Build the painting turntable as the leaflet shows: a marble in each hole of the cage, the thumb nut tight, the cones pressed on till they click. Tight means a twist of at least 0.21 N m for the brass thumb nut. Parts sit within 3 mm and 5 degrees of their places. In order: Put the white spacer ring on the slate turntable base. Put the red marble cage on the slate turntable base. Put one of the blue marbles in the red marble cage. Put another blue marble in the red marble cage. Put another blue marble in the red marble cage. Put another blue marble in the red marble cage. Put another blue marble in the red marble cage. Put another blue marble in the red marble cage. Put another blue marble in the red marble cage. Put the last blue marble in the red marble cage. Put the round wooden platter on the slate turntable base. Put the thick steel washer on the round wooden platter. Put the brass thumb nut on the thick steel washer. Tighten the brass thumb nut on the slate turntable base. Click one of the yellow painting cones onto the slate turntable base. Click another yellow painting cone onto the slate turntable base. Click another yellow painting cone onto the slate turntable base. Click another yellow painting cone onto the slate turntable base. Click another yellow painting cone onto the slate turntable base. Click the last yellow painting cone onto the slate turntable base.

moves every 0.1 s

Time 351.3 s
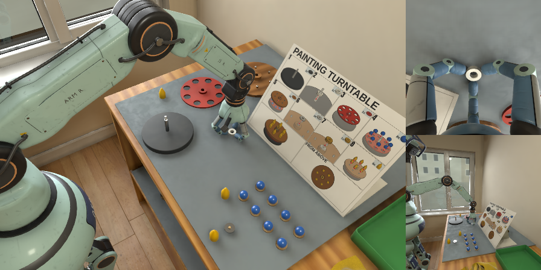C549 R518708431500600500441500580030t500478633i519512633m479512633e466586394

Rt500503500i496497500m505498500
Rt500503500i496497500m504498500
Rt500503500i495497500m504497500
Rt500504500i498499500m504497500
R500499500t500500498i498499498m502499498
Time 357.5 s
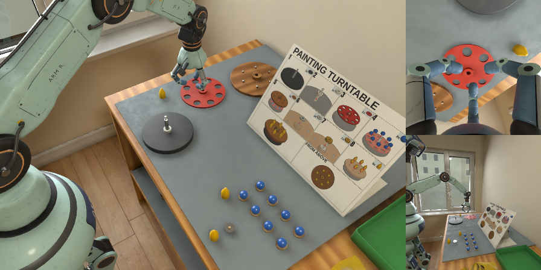C549 R488687472499600499437500578041t500472632i525514633m475514633e445579412

R520514532
R513515521
R507510510
hold
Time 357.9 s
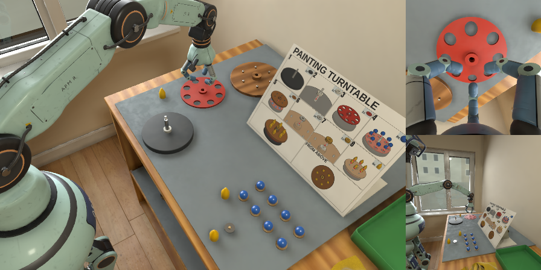C549 R494692481499600500437500577041t500472632i525514633m475514633e448595417

R501500500
hold
R500502500
R500511500
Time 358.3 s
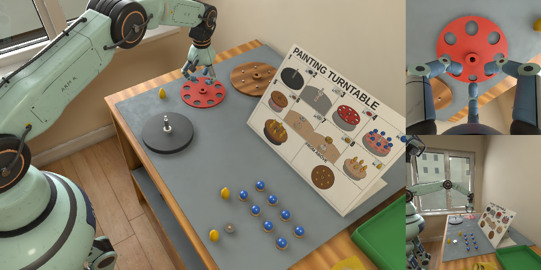C549 R494693481500600500437500578041t500472632i525514633m475514633e448595417

R500522500
R501528499
R502527499
R501522499
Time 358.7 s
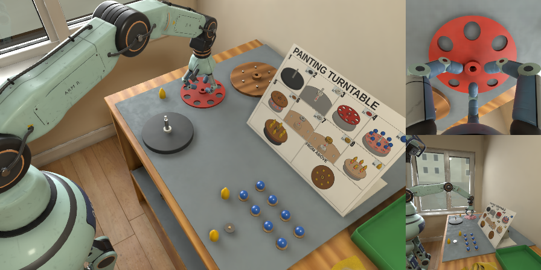C549 R495703481500600500437500578041t500472632i525514633m475514633e449602418

R500516500
R500508500
hold
Rt500505500i496498500m504498500
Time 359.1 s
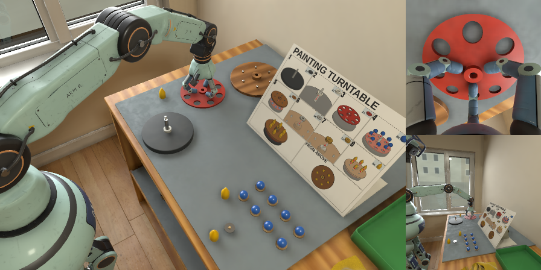C549 R495707481500600501437500578040t500472632i525514632m476514632e449605418

hold
hold
Rt500503501i496498501m504498501
hold
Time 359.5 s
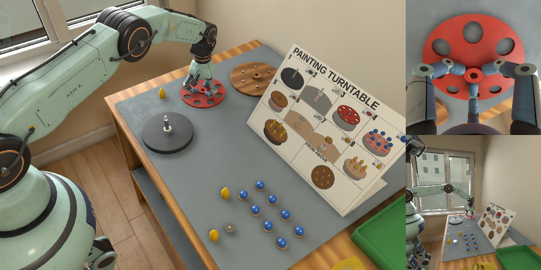C549 R495707481500600500437500578032t500477632i521512632m479512632e449605418

R500502500499499500500t500503501i496498501m501499501
Rt500503500i500501500m499501500
Rt500500499i498499499m503499499
Rt500504497i492495496m509495496
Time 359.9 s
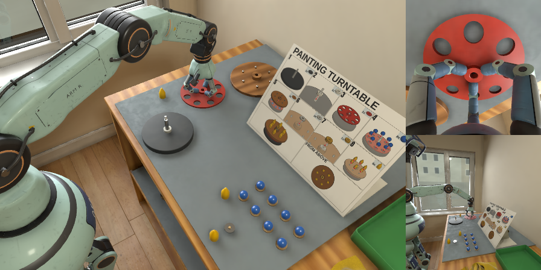C549 R495707481500600500436500577028t500479633i519511633m480512633e449606418

R500498500t500507495i488492492m513492492
R500493500t500508495i487492492m513492492
R500486500
R500483499
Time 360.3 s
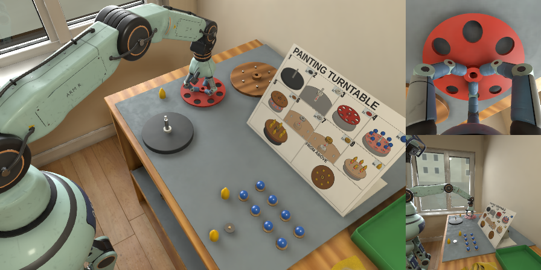C549 R495704481500600500436500577026t500479632i518510632m482510632e449604418

R500487500
R500496500t500509495
hold
hold
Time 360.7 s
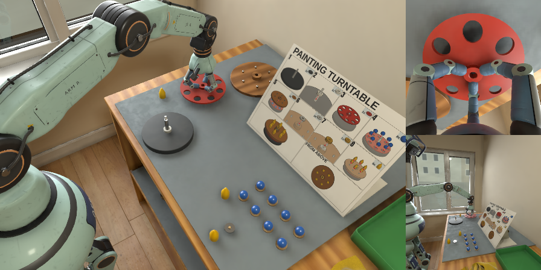C549 R495701481500600500436500577026t500479632i518510632m482510632e449601418

R496488492
R491476483
R485471473500499500500
R480474465500498500500
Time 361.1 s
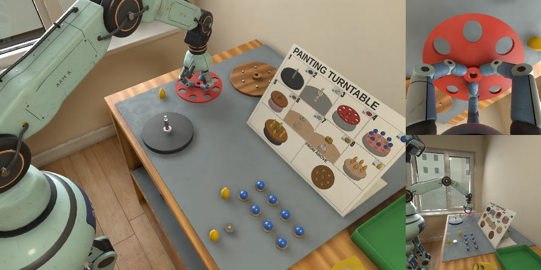C549 R490692473500600500435500576026t500479632i518510632m482510632e447586414

R476475461500497500500
R474475460499497501500
R474479458499498501500
R475483457499498501500
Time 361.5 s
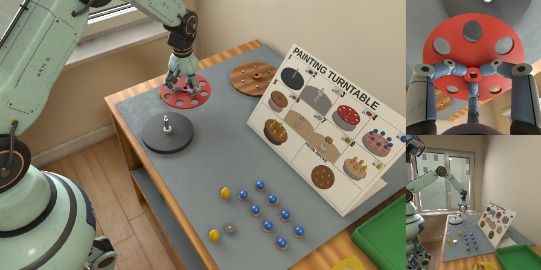C549 R479682455500600501433500574026t500479632i518510632m482510632e441564404

R476487456499497501500
R476490457
R477496457499498500500
R480502460499498500500
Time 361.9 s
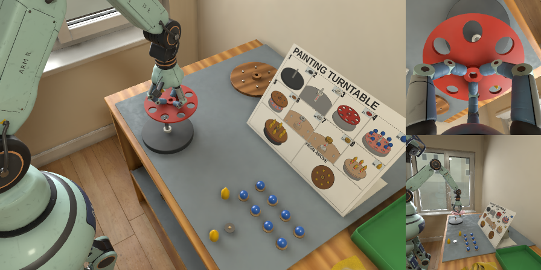C549 R468679437501600501430500571026t500479632i518510632m482510632e435550393

R486509472
R492514486
R497511495
hold
